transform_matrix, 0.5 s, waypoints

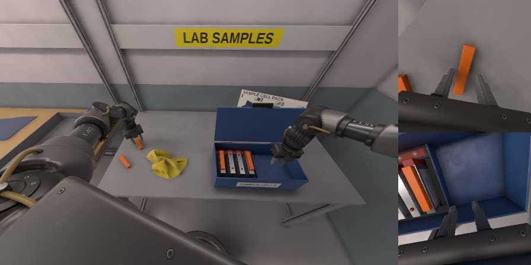R 583 -201 971, 0 0 -100, 34 -94 0, 31. L 514 645 833, 0 0 -100, 83 -56 0, 42. Base. Head 22 47. Camera 125 30 1552, 63 25 -73, 37 -93 0
right matrix: 0.940 0.340 -0.001 0.583 0.340 -0.940 0.004 -0.201 0.000 -0.004 -1.000 0.971; gripper: 0.031
left matrix: 0.557 0.830 -0.002 0.514 0.830 -0.557 -0.003 0.645 -0.004 0.000 -1.000 0.833; gripper: 0.042
base: 0.000 0.000 0.000
head: 0.382 0.819

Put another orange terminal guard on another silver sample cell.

right matrix: 0.940 0.341 -0.001 0.583 0.341 -0.940 0.004 -0.202 0.000 -0.004 -1.000 0.971
left matrix: 0.558 0.830 0.001 0.514 0.830 -0.558 0.002 0.646 0.002 0.000 -1.000 0.816
